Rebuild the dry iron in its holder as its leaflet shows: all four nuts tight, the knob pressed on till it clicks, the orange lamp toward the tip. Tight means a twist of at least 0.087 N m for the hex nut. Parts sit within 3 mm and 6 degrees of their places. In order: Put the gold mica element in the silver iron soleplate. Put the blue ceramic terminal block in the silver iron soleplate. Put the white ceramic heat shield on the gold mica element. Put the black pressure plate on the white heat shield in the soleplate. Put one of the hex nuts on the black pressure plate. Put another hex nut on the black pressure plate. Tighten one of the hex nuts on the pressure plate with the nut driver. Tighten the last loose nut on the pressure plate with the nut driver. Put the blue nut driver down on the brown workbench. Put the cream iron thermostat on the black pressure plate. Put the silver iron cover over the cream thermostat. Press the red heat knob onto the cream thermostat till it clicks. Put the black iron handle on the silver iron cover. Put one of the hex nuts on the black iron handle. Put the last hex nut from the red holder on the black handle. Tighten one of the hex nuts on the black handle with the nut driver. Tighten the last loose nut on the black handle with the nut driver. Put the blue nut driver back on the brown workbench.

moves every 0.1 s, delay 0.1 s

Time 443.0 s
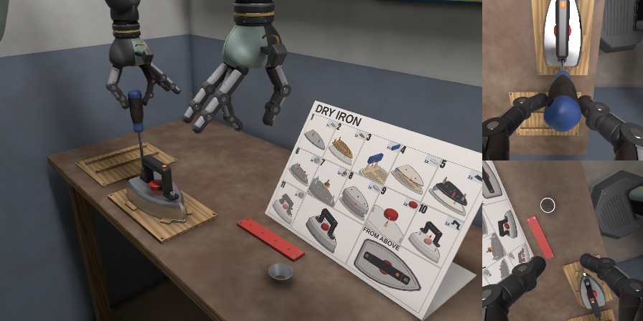C525 R502554405500600500409500458036t500472645i523602630m500526646r477602629e520454339 L434570485500600500420500440030t500524645i523397629m500476647r477400631e374471516

Lt500476488i500506505m500539478r500504503
L499499500500503499500t500473487i500506505m500540477r500506505
L499499500500523499500t500472487i500506505m500541477r500507505e503493498
L499499500500544500500t500478491i500506505m500534484r500507505
L499499499500553500500t500484495i500507505m500526490r500507505
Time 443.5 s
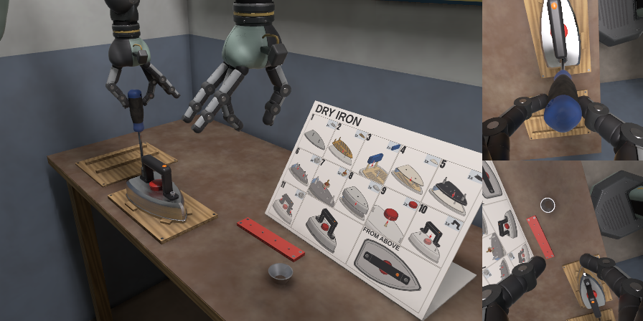C525 R501554405500600500409500458036t500472645i523602630m500526646r477602629e520454339 L434570485500600500408500461026t500523644i523405635m500479646r477407637e374470516

L498499499500555500500t500481493i500507505m500530487r500507504
L498499500500555500500t500478492i500504503m500534484r500504503e503488498
L498499500500555500500t500475489i500503502m500538480
L498499500500556500500t500473487i500501500m500541477r500502501
L499499500500556500500r500498499e505490497
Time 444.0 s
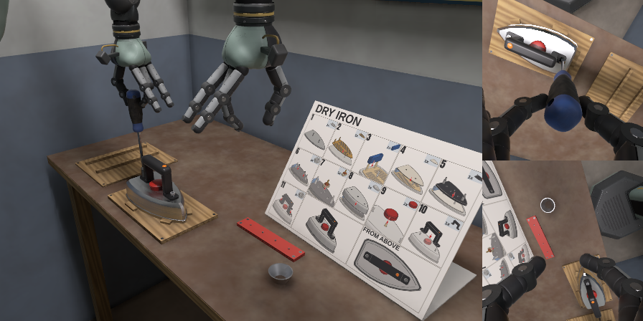C525 R502554405500600500409500458036t500472645i523602630m500526646r477602629e520454339 L434570484500600500420500560026t500523644i523412641m500479646r477413641e375465515

L499499500500555500500t500473488i500501500
L498499500500554500500i500504502e504489497
L498499499500555500500i500506503
L498499499500555500500e505488496
L499499500500555500500i500505502
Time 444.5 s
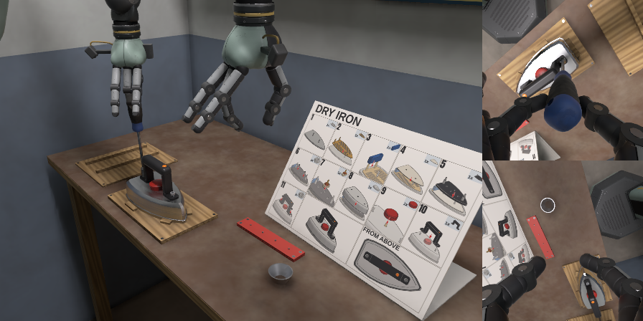C525 R502554405500600500409500458036t500472645i523602630m500526646r477602629e520454339 L434570484500600500512500599026t500522644i523417643m500479646r477413641e378459513

L499499500500555499500
L499499500500555499500i500504502e506487494
L498499500500555500500
L498499500500555500500
L499499499500555500500e501500500
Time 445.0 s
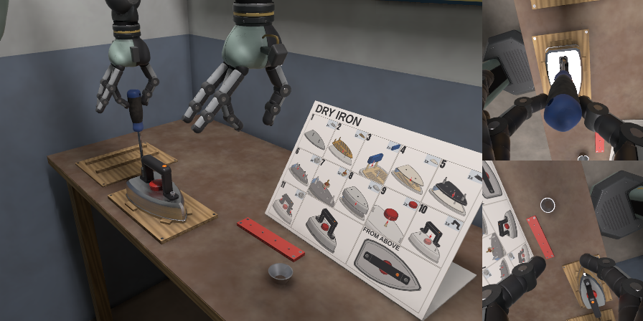C525 R502554405500600500409500458036t500472645i523602630m500526646r477602629e520454339 L434570485500600500592501540026t500522644i523422645m500479646r477412641e380452510

L498499499500555500500
L498499500500555500500e501501500
L498499500500555499500
L498499499500556499500e501499499
L499499499500555500500e500503501
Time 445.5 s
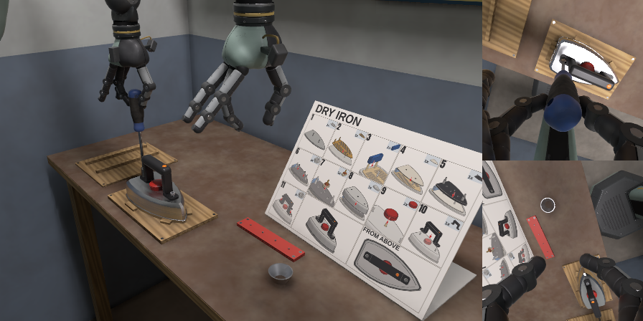C525 R502554405500600500409500458036t500472645i523602630m500526646r477602629e520454339 L434570485500600500581500441026t500522644i523423645m500479646r477412641e381451510

L499499500500555500500
L499499500500555500500e498502502
L498498499500555500500
L498499500500555500500
L499499500500552500500
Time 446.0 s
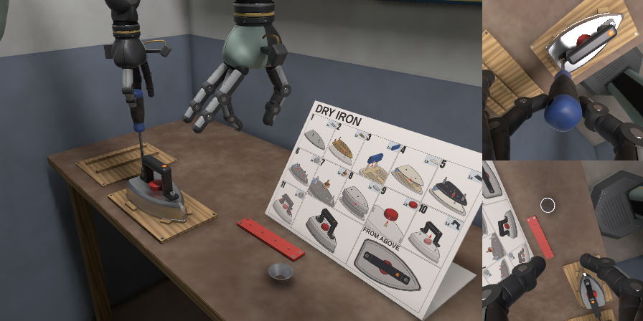C525 R502554405500600500409500458036t500472645i523602630m500526646r477602629e520454339 L434570485500600500490500401026t500522644i523423645m500479646r477412641e381451510

L499499500500533500500
hold
L498499500t500476489m500538480
Lt500481493i500502501m500530487r500501500
Lt500488496m500520493
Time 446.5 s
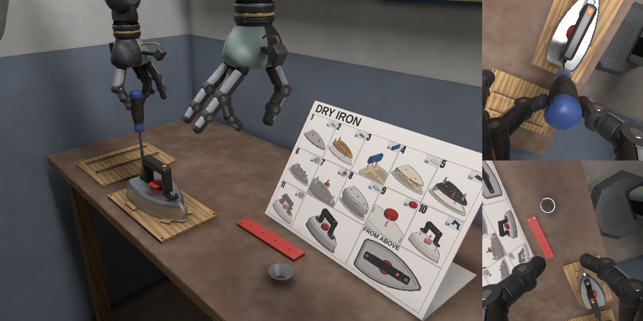C525 R502554405500600500409500458036t500472645i523602630m500526646r477602629e520454339 L434570485500600500452500412026t500522644i523423646m500479646r477412641e382449508

Lt500496499i500501500m500507498
Lt500500499i500499499m500501500r500497498
Lt500500499m500500499r500495497
Lt500500499m500500499
Lt500501500i500499500
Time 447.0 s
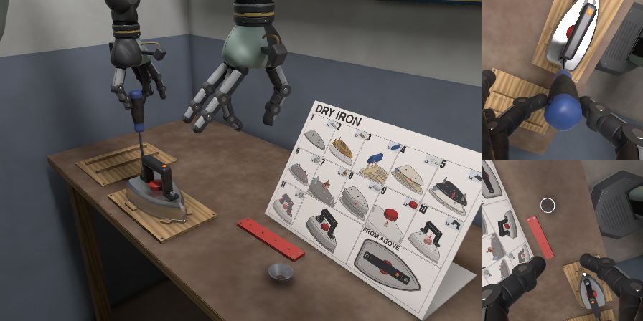C525 R502554405500600500409500458036t500472645i523602630m500526646r477602629e520454339 L434570485500600500452500412030t500525644i523423645m500477646r477416643e382449508

Lt500502500m500498500
Lt500507501i500491496m500493501r500493495
Lt500509501i500484491m500492501r500488491
Lt500506501i500481488r500490493
Lm500498500r500486489
Li500490492
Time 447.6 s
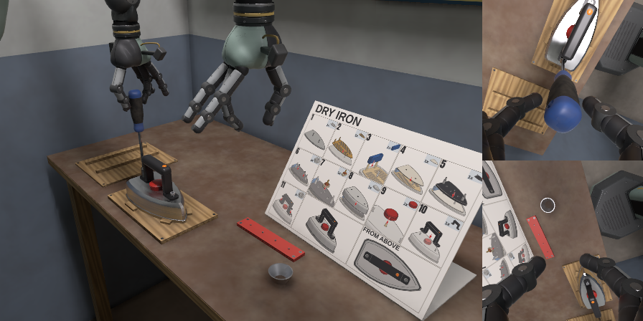C525 R502554405500600500409500458036t500472645i523602630m500526646r477602629e520454339 L434570485500600500452500412045t500532645i523409638m500469647r477409639e382449508

L498499500500497500500i500493495r500493494
L498499500500477500500r500494494
L499500499500456500500r500496496
L499500499500447499500i500499499r500497498
L499499500500445499500
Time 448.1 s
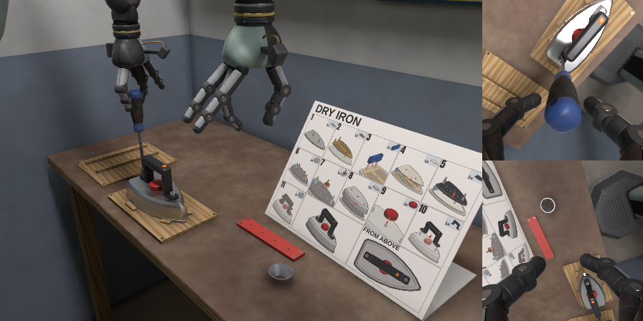C525 R502554405500600500409500458036t500472645i523602630m500526646r477602629e520454339 L434570484499600500484500401045t500532645i523398630m500469647r477402633e381451510

L498499500500444500500r500496496
L498500499500444500500e497510504
L499500499500445500500
L499499499500446500500
L498499501500445500500
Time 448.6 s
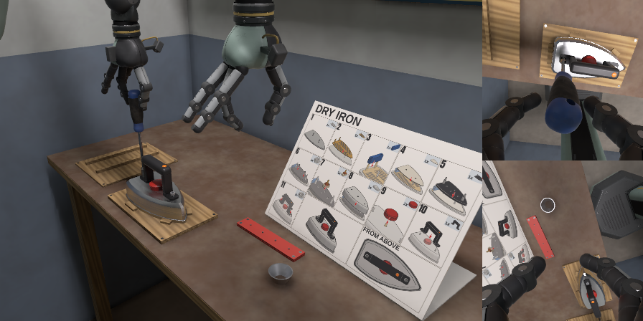C525 R501554405500600500409500458036t500472645i523602630m500526646r477602629e520454339 L434570484500600500578500437045t500532645i523397629m500469647r477398630e378458513

L498499501500445500500
L498499500500445500500e498509502
L498500500500445500500
L499499500500446500500
L499499499500445500500
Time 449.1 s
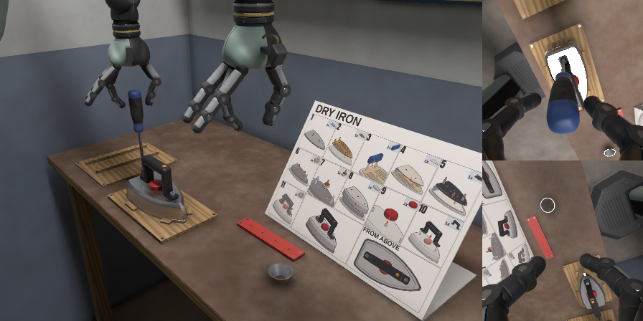C525 R501554405500600500409500458036t500472645i523602630m500526646r477602629e520454339 L433570485500600500593500536045t500532645i523397629m500469647r477398629e376464515

L499500499500444500500e498509502
L498500500500444500500
L499499500500445500500
L499499500500445500500e502500499
L499499500500445500500e502496499
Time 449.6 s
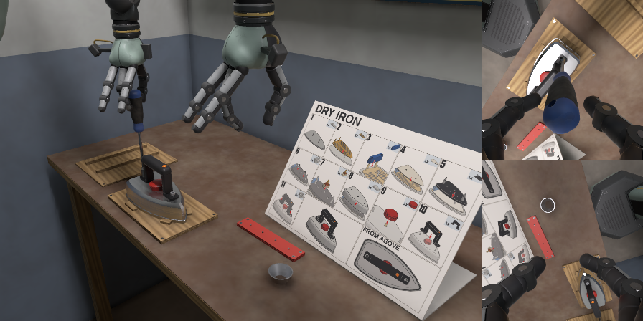C525 R502554405500600500409500458036t500472645i523602630m500526646r477602629e520454339 L434570484500600500516500599045t500532645i523397629m500469647r477398629e374469516

L499499499500445500500
L498500499500444500500e501500500
L498499500500445500500e502495499
L498499500500445500500
L498500499500445500500e499501501
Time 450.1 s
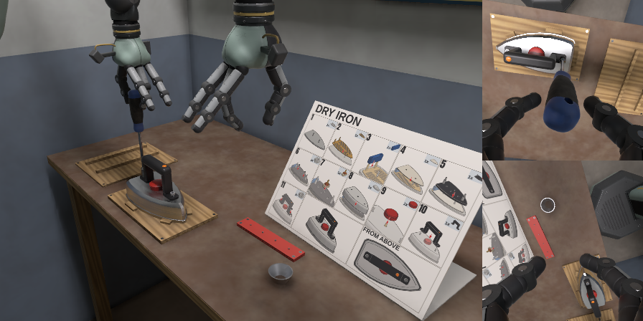C525 R502554405500600500409500458036t500472645i523602630m500526646r477602629e520454340 L434569485500600500423500563045t500532645i523397629m500469647r477398629e374468516

L498499500500444500500e502496499
L499499500500444500500
L498500499500445500500e499507501
L498500499500449500500
L498499500500469500500
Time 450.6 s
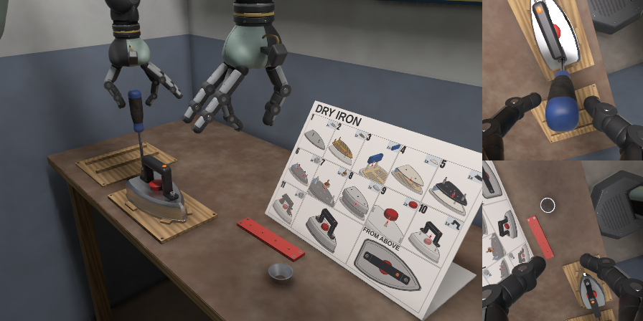C525 R502554405500600500409500458036t500472645i523602630m500526646r477602629e520454340 L434570485500600500407500464045t500532645i523397629m500469647r477398629e374469516

L498500500500489500500
hold
Lt500498500m500502500
Lt500495500m500505500
Lt500491500m500509500
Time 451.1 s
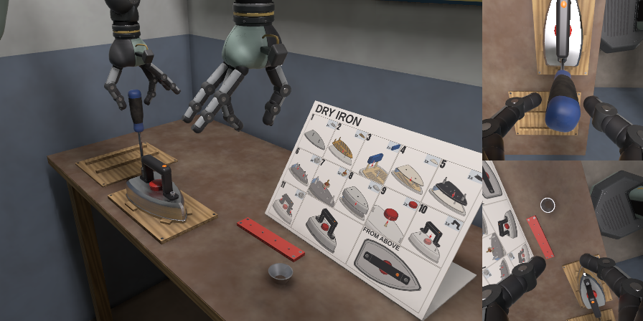C525 R502554405500600500409500458036t500472645i523602630m500526646r477602629e520454339 L434570485500600500421500439044t500532645i523397629m500470647r477398629e374471516

Lt500489500m500511500
Lt500494500m500505500
Lt500492498i500502502m500512496r500502502
Lt500483494i500506505m500526489r500504504
Lt500474488m500539479r500506505
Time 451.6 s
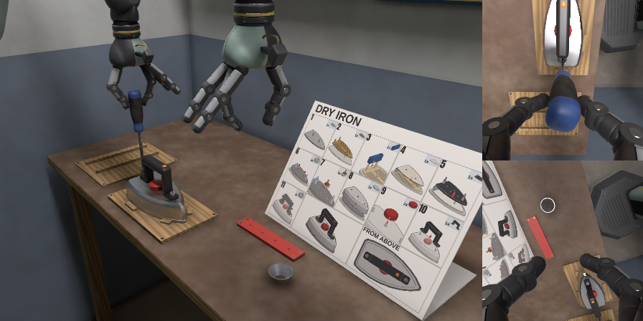C525 R502554405500600500409500458036t500472645i523602630m500526646r477602629e520454339 L434570485500600500420500439026t500523645i523398630m500480646r477398630e374471516

L499499499500504499500t500472487i500506505m500539478r500506505
L499499499500524499500t500471486i500506505m500540477r500506505
L498499500500544500500i500506505r500506505e502491499
L498499500500553500500t500472487i500507505r500507505
L499499500500555500500
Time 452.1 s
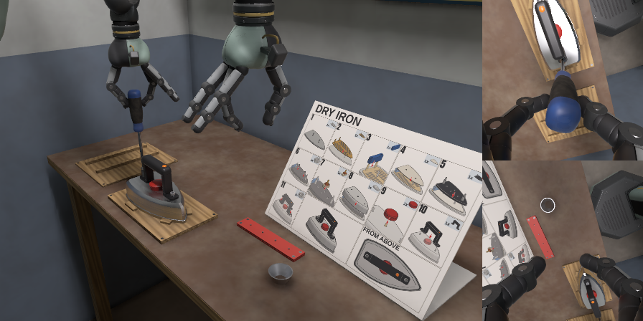C525 R501554405500600500409500458036t500472645i523602630m500526646r477602629e520454339 L434570485500600500402500480023t500521644i523407637m500481646r477407637e374469516

L499499500500555500500e504491498
L499499500500555500500i500503502r500504502
L498499500500555500500i500504502r500504502e505488497
L498498500500555500500r500505503
L499498500500555500500r500505503
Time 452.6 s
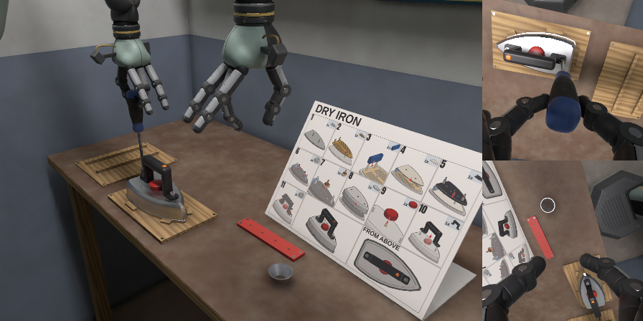C525 R502554405500600500409500458036t500472645i523602630m500526646r477602629e520454339 L434570485500600500434500575023t500521644i523414642m500481646r477414642e376464515

L498499500500556500500i500503502e507489495
L499498500500555500500i500504502r500502501
L499498499500555500500
L498499499500555499500
L498499499500554499500e505488495
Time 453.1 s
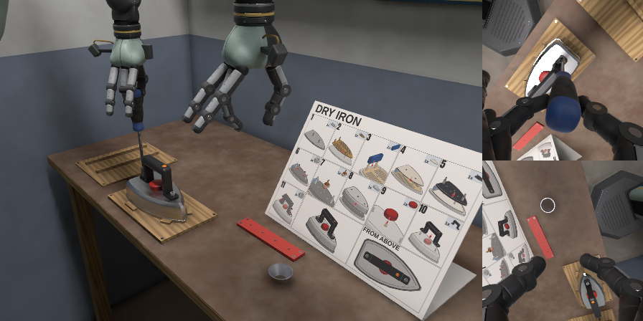C525 R502554405500600500409500458036t500472645i523602630m500526646r477602629e520454339 L434570484500600499532501595023t500521644i523419644m500481646r477418644e378458513

L498499500501555500500i500502501r500501500
L499499500500555500500
L499498500500555500500e506488494
L498498500500555500500r500503501e502496498
L498499499500555500500
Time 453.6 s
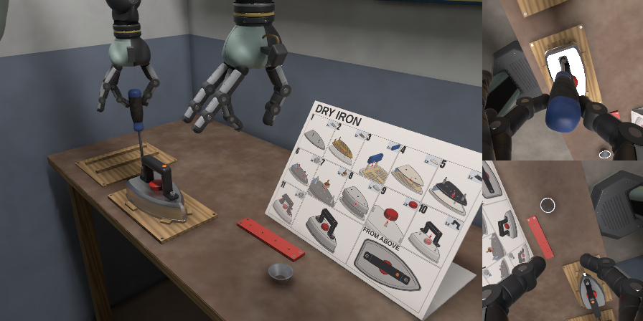C525 R502554405500600500409500458036t500472645i523602630m500526646r477602629e520454339 L434570485499600500598501520023t500521644i523421645m500481646r477420644e381452510

L498500500500555500500e500502501
L498499500500555500500
L498499499500554500500
L499499499500555499500e499503501
L499499500500556500500
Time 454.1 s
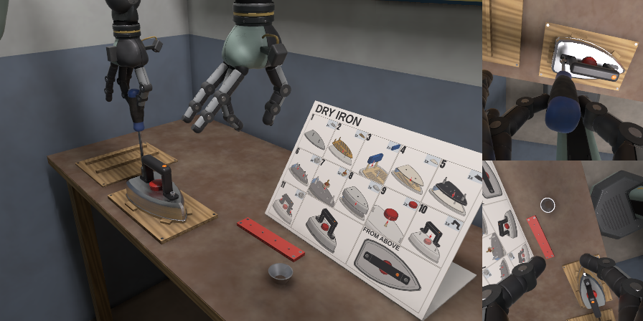C525 R502554405500600500409500458036t500472645i523602630m500526646r477602629e520454339 L434570484499600500567501426023t500521644i523421645m500481646r477422645e382450509

L498499501500556500500
L498499500500555500500
L498499500500554500500
L499499499500552500500
L499499500500532500500
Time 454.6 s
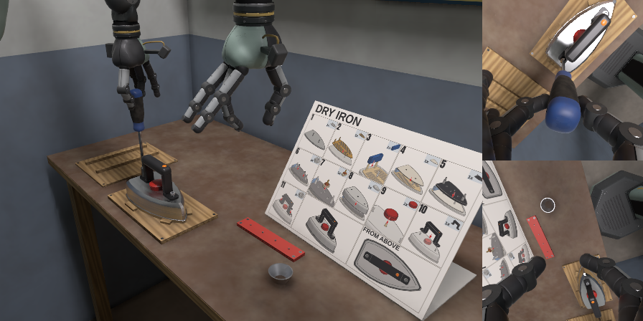C525 R502554405500600500409500458036t500472645i523602630m500526646r477602629e520454339 L434570485500600500470500405023t500521644i523421645m500481646r477422645e383448508

hold
hold
hold
Lt500485494m500522491
Lt500501500m500501500
Lm500499500
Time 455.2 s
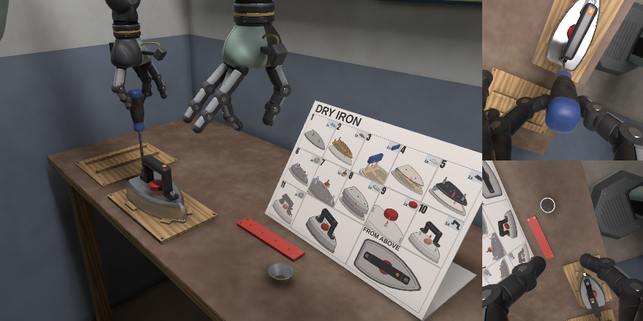C525 R502554405500600500409500458036t500472645i523602630m500526646r477602629e520454339 L434570485500600501453500412026t500523644i523421645m500479646r477422645e384446507

hold
Lt500500499
Lt500501500m500500499
Lt500505500i500498499m500496500r500498499
Lt500510500i500488493m500491500r500488494
Li500483490m500491500r500486492
Lt500506500i500483489m500494500r500486492
Lt500502500i500489492r500487491
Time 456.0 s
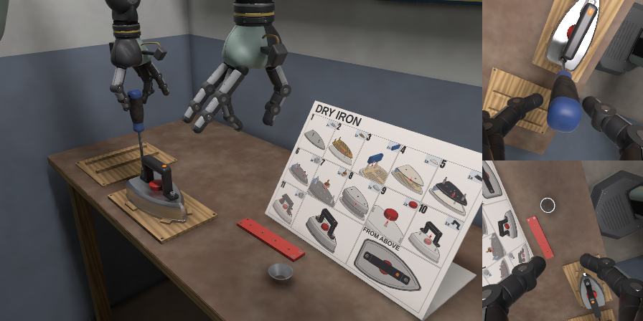C525 R502554405500600500409500458036t500472645i523602630m500526646r477602629e520454339 L434570485500600501453500412044t500532644i523408638m500470646r477411639e384446507

Li500494495r500489492
L498499499500488500500i500496497r500493494
L498499499500466499500i500496496
L498500500500451499500i500496496
L498500500500445500500r500496497e496512506
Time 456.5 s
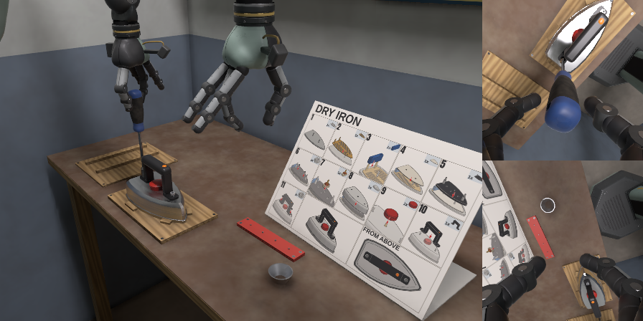C525 R502554405500600500409500458036t500472645i523602630m500526646r477602629e520454339 L434570484500600500484500401046t500533644i523400631m500469646r477401632e383448508

L498499500500445500500r500497498
L499499500500445500500r500497497
L499499499500445500500
L499499499500445500500r500498498e497511504
L499500500500445500500
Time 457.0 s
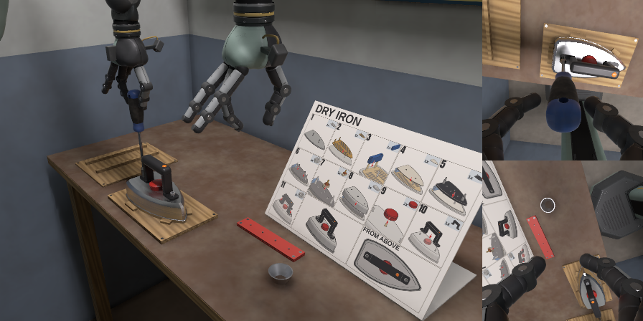C525 R502554405500600500409500458036t500472645i523602630m500526646r477602629e520454339 L434570484499600500577500437046t500533644i523397629m500469646r477400632e379454511

L498500500500444500500
L498500499500445500500
L498499500500445500500e497509503
L499499500501445500500
L499499500501445500500
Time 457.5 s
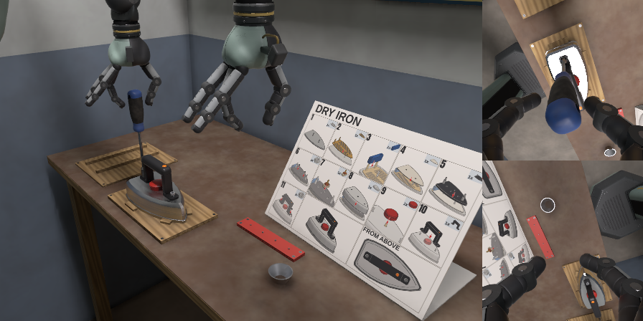C525 R501554405500600500409500458036t500472645i523602630m500526646r477602629e520454339 L434569485500600500593500536046t500533644i523397629m500469646r477399631e377460514

L498500499500445500500
L498500500500445500500e498510502
L498500500500444500500
L499499500500445500500
L498499500500445500500
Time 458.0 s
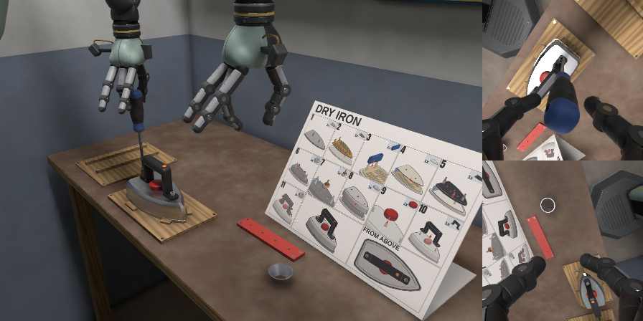C525 R502554405500600500409500458036t500472645i523602630m500526646r477602629e520454339 L434570484500600500515500599046t500533644i523397629m500469646r477399631e375466515

L499499499500445500500e499505501
L499500499500445500500e502497499
L499499499500445500500e502497499
L498499500500446500500
L498499500500445500500e500500500
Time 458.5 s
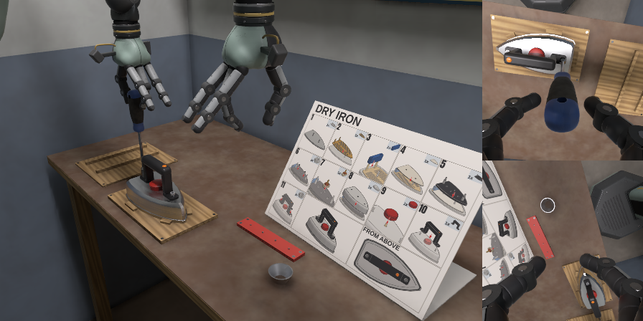C525 R502554405500600500409500458036t500472645i523602630m500526646r477602629e520454339 L434569484500600500423500564046t500533644i523397629m500469646r477399631e374468516

L498500500500444500500e502496499
L498499500501444500500
L498500499500445500500
L499500499500445500500e499509501
L498500500500457500500
